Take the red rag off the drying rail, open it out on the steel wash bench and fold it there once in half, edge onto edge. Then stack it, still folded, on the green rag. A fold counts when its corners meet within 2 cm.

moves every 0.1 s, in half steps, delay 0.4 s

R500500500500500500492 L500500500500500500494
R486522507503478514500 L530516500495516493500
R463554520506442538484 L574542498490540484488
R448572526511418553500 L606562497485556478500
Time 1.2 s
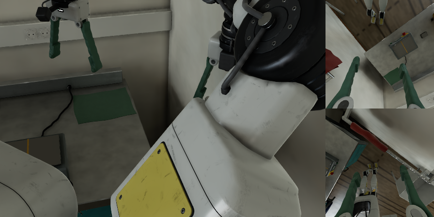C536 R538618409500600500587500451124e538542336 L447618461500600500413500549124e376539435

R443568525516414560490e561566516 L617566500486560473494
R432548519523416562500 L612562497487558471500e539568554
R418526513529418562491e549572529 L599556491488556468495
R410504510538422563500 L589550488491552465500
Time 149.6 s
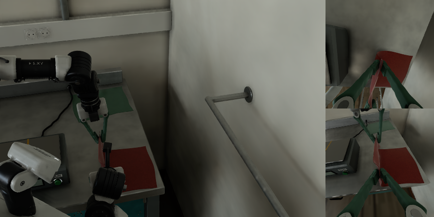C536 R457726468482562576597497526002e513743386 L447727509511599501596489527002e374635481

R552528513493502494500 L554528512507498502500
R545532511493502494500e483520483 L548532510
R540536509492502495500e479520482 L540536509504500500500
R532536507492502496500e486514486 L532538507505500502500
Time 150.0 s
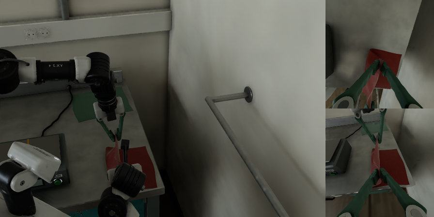C536 R472726472483563576596494526002e513747382 L463728512510599506596489526002e389637478

R528534507494504496500 L528534507505500502500
R520532503495504498500 L523532504
R516530503496502500500 L517530505503500501500
R512528504496502500500 L511530502503500503500
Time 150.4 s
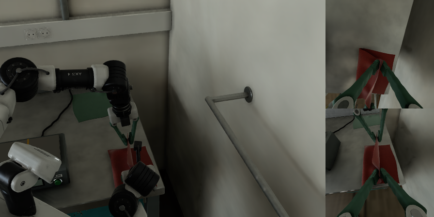C536 R482733474486568572596492526002e509751379 L473735514508599509596489527002e402642476

R510526503 L509526501
R507516502 L508516499
R502506499 L503506501
hold
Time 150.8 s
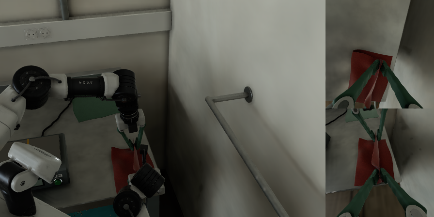C536 R487740475489571570597491524002e507753377 L479742515507599511596490527002e409647474

hold
hold
hold
hold
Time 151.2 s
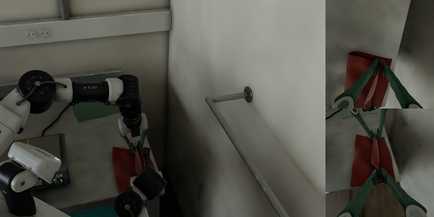C536 R489744476490572569597491524001e505754375 L480745515506599512596491527002e412650473

L501502502
R500500500497500499500
R501502502
R501502502500500500500
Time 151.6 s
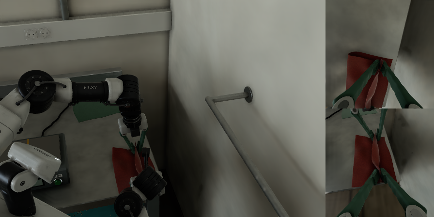C536 R489744475490572569597491524001e505754375 L480745515506599512596491527002e412650473

hold
hold
hold
R501500502
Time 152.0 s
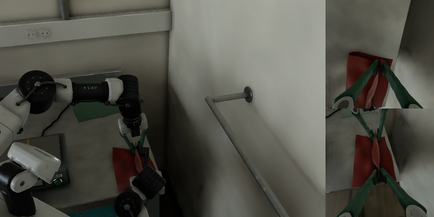C536 R489744475490572568597491523001e506753376 L480745516506599512596491527002e412650473

hold
hold
hold
hold
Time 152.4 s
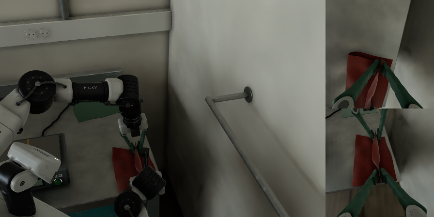C536 R489744475490572569597491523001e505754375 L480745516506599512596491527002e412650473

hold
hold
hold
hold
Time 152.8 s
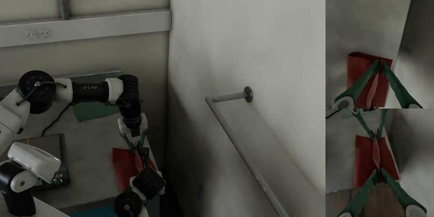C536 R489744475490572569597491523001e505754375 L480745515506599512596491527002e412650473

hold
hold
hold
R506500500
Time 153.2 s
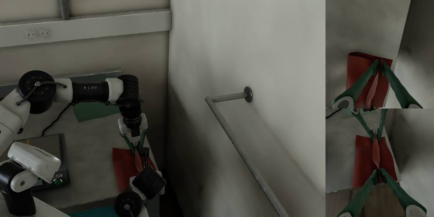C536 R489744475490572569597491523002e505754376 L480745516506599512596491527002e412650473

R513502501 L504502499
R515502501 L506502498
R515502501500500500513 L506502500500500500513
R516502503 L510500503499500496500
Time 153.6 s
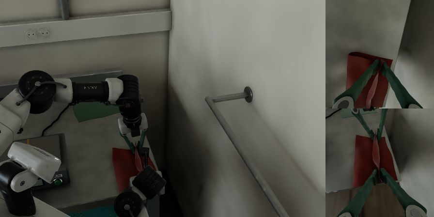C536 R489744475490572569597491524001e505754376 L480745516506599512596491527002e412650473

R517500505500500500527 L514500503500500494526e494494502
R517498505 L515498505501500491500
R516496503500500500531 L516496503503500490520
R516496503 L516498503500500489500
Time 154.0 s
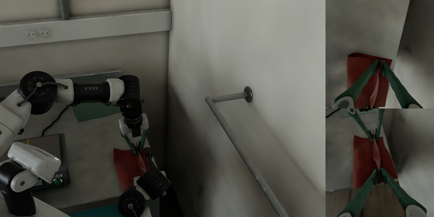C536 R491744476490572569597491524001e504754375 L481745515506599512596491527003e413650473

R516494503 L515496505500500489500
R515482494 L511482507498500490500
R516468486501500497500e553486506 L508464505497500492500
R514456480502500495500e566480506 L502454506498496494500
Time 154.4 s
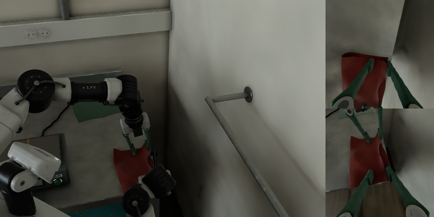C536 R495743476489572569597491524043e503754376 L485745516512598513595484527042e411650474

R512452481504500492500 L497456503496494495500
R510454481504498488500 L489462504497502499503
R508460482505498485500 L482472504497514503500
R508468482507498485500 L482482502500530506500
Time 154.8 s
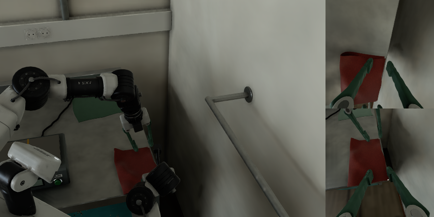C536 R498740475490572569597490524044e509752377 L486741517518598512594479527044e408648475

R508474482505498485500 L484490502505546509504
R507480485505498483500 L481498501508558510500
R507486485505498483500 L481502501507566508500
R509490484505498483500 L481504501505572509500e502500499
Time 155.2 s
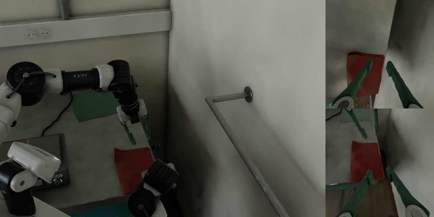C536 R501729471497570572595479524044e522748377 L484732518519598509595479522046e406644475

R511490483503498486500 L483504500508572510500e504506500
R512490485503498486500 L483506500508572510500e506508500
R509488484503498484500 L483506500508572510503e502502499
R509488484505498483500 L481504501508572510500e501496497
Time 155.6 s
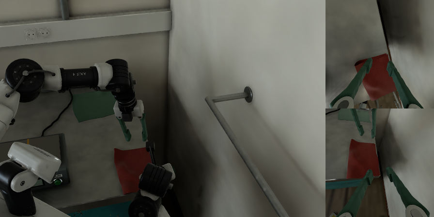C536 R502725467504567574592468524044e531744376 L481732518516598507598485484048e405640474

R509490484505498485500 L481502501508572510500e501496497
R509490484503498486500 L482504498508572510500e500500500
R510490486503498486500 L485504499507566508500e500500500
R505492492501500491500 L490504502504540505500
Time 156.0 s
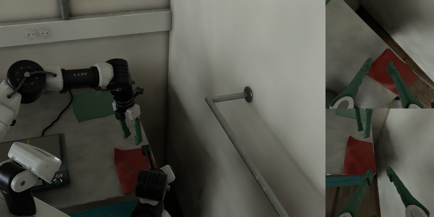C536 R505723464512564576587456523044e540740373 L476733518512599504571495430048e406642474

L496502501501514502500
hold
hold
hold
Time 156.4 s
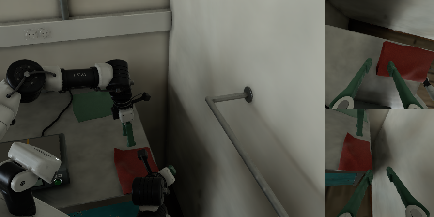C536 R507721460518559578581446523044e547736371 L473734518508600505530503404051e406641474

hold
L499498498
hold
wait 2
L509520488497502503495
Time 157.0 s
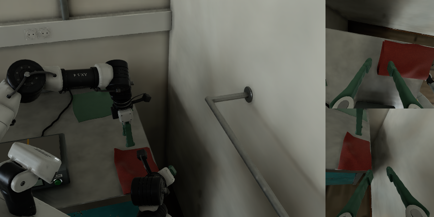C536 R507720460518560578581446523044e548735371 L472734518508600505527503404051e406641474

L516540479493504505490
L519548476493506505500
L516540479495504504500
L511534483495502504500
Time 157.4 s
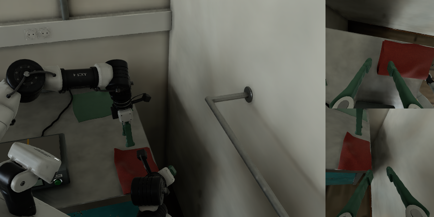C536 R507720460518560578581446523044e548735371 L472734518508600505527503404051e406641474

L509528488497502503500
L506526493
L503520497
L501514497
